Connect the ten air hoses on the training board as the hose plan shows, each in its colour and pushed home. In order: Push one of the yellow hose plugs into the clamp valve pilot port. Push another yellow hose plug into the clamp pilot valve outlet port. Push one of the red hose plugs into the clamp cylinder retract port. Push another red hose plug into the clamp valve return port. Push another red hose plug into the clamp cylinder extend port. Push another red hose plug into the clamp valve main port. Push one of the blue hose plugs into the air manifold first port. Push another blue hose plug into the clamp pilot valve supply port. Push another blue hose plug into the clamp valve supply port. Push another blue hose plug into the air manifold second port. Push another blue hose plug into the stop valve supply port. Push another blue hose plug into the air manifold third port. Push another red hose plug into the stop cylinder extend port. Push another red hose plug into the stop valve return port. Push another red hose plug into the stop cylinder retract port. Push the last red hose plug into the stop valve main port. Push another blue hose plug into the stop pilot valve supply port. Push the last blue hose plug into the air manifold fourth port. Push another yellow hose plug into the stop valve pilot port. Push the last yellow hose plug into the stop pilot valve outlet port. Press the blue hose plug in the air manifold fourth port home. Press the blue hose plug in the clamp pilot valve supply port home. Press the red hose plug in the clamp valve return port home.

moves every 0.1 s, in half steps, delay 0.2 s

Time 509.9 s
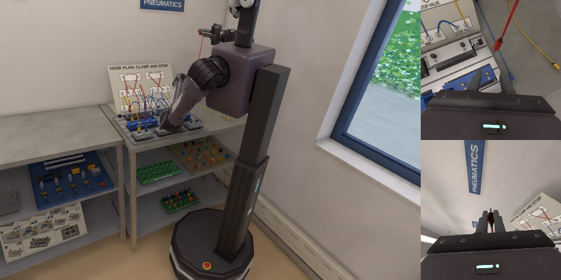C531 R491564668407501535512595529013e580631630 L487663625494582557599500511040e474639515

hold
hold
hold
hold
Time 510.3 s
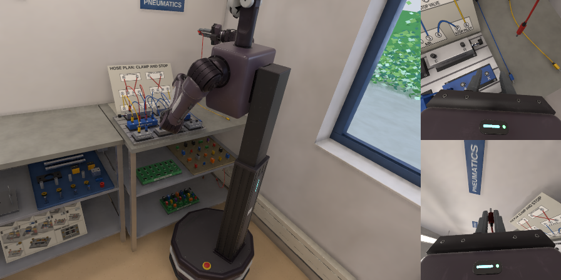C531 R491564668407501535512595529013e580631630 L487663625494582557599500511040e474639515

hold
hold
hold
hold
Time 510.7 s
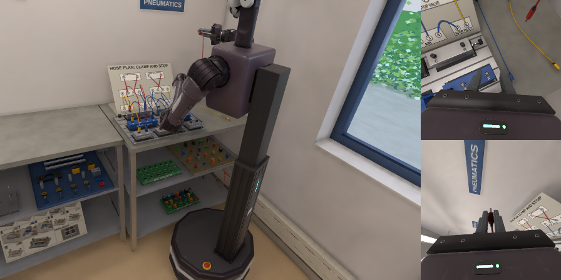C531 R491564668407501535512595529013e580631630 L487663625494582557599500511040e474639515

hold
hold
hold
hold
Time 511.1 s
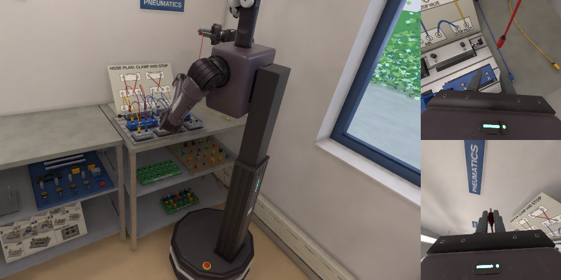C531 R491564668407501535512595529013e580631630 L487663625494582557599500511040e474639515

hold
hold
hold
hold
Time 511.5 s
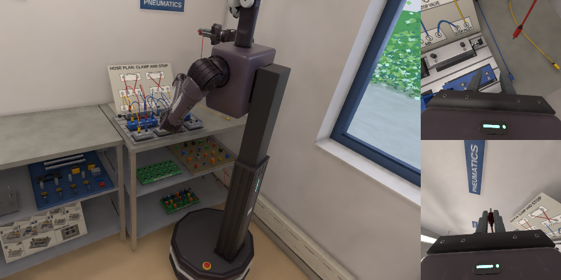C531 R491564668407501535512595529013e580631630 L487663625494582557599500511040e474639515

hold
hold
hold
hold
